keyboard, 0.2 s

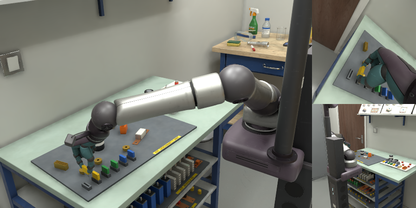R -244 574 807, 0 100 0, -75 0 66, 14, tips 15 26 124, 15 65 125, 7 45 63, -10 42 57, -22 42 52. Base. Camera 654, -2 41 91, 100 4 0

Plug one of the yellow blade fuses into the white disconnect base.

> d7 r20 w40 q1 x14 little -1 1 -2
